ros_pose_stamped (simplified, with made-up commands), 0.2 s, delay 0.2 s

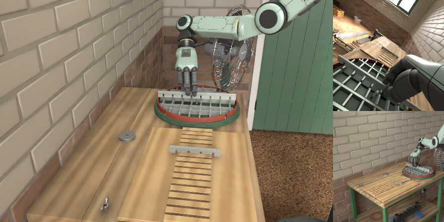R 511 -301 72, -3 13 -99, 31 95 11, 0, tips 20 48 148, 30 66 150, 7 66 149, -13 51 67. Base. Camera 776 733 514, -14 -88 -44, -99 16 -1
pose: {position: {x: 0.5112, y: -0.3010, z: 0.0721}, orientation: {x: -0.154, y: -0.986, z: -0.060, w: 0.026}}
gripper: {position: 0.0000}
thumb: {thumb_x: 0.0197, thumb_y: 0.0478, thumb_z: 0.1477}
index: {index_x: 0.0303, index_y: 0.0658, index_z: 0.1499}
middle: {middle_x: 0.0074, middle_y: 0.0659, middle_z: 0.1489}
ring: {ring_x: -0.0134, ring_y: 0.0515, ring_z: 0.0674}
base: {forward: 0.0000, left: 0.0000, turn_left: 0.000}

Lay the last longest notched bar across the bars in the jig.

pose: {position: {x: 0.5097, y: -0.3050, z: 0.0639}, orientation: {x: -0.154, y: -0.986, z: -0.057, w: 0.026}}
thumb: {thumb_x: 0.0228, thumb_y: 0.0729, thumb_z: 0.1366}
index: {index_x: 0.0275, index_y: 0.0512, index_z: 0.1438}
middle: {middle_x: 0.0071, middle_y: 0.0545, middle_z: 0.1429}
ring: {ring_x: -0.0134, ring_y: 0.0506, ring_z: 0.0679}
